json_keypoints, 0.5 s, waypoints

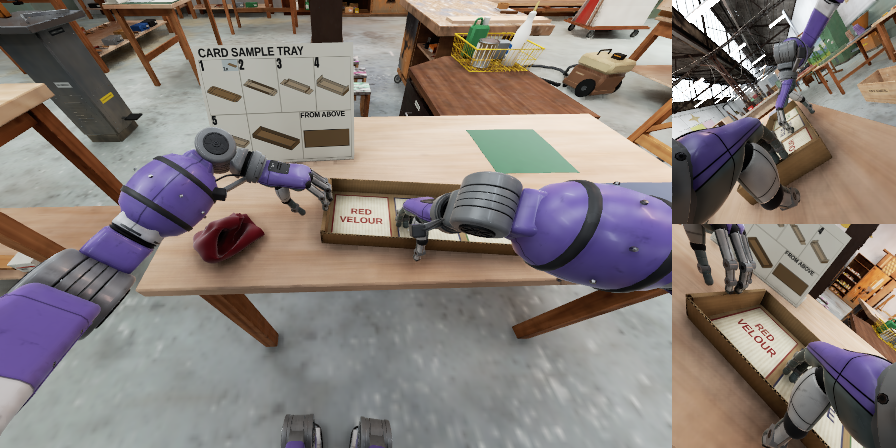R 465 -148 860, -6 -2 -100, 98 20 -6, 77, tips 15 -1 124, 21 94 125, 4 89 125, -13 95 122. L 523 73 886, 2 -39 -92, -2 92 -39, 46, tips 15 -18 124, 20 -77 125, 3 -81 127, -12 -77 122. Base. Camera 171 3 1274, 62 3 -78, 4 -100 0
{"right": {"points": [471.7, -146.0, 979.6, 417.2, -157.8, 862.8, 512.1, -138.2, 856.9], "thumb": [14.6, -0.7, 124.1], "index": [20.5, 94.2, 124.9], "middle": [4.4, 88.6, 125.1], "ring": [-12.6, 94.7, 121.8]}, "left": {"points": [521.3, 119.7, 996.4, 522.7, 103.5, 873.0, 524.0, 42.4, 898.8], "thumb": [15.4, -17.6, 124.4], "index": [20.3, -77.3, 125.5], "middle": [2.6, -80.6, 126.5], "ring": [-12.3, -77.3, 121.6]}, "base": [0.0, 0.0, 0.000]}

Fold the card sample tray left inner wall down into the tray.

{"right": {"points": [473.8, -142.1, 976.6, 415.9, -155.4, 860.5, 515.6, -133.0, 853.4], "thumb": [14.7, -0.6, 124.1], "index": [20.5, 94.3, 124.8], "middle": [4.6, 99.7, 125.1], "ring": [-12.5, 95.2, 122.0]}, "left": {"points": [517.5, 123.3, 991.2, 518.3, 101.6, 870.6, 519.9, 55.3, 889.3], "thumb": [15.5, -17.7, 124.4], "index": [20.9, -74.7, 125.4], "middle": [4.7, -69.8, 124.1], "ring": [-12.2, -77.2, 121.6]}, "base": [0.1, -0.1, 0.000]}
